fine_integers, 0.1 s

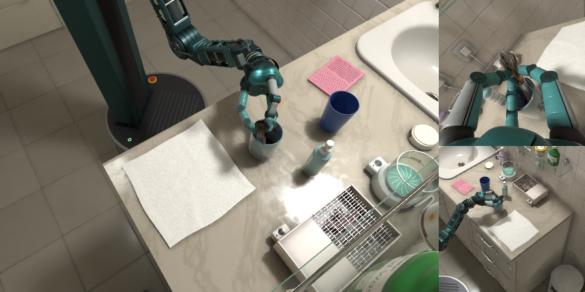R 497 -447 122, 21 -96 -17, -38 8 -92, 11, tips 0 -9 149, 19 11 154, -9 5 150. Camera 448 -810 670, -7 47 -88, 98 18 2
49695,-44698,12220,6621,-22351,19532,1142,0,-929,14922,1909,1102,15376,-926,535,14978

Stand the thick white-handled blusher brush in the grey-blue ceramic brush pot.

49626,-44871,12260,6622,-22351,19532,1239,0,-974,14883,2002,1098,15373,-1027,585,14979
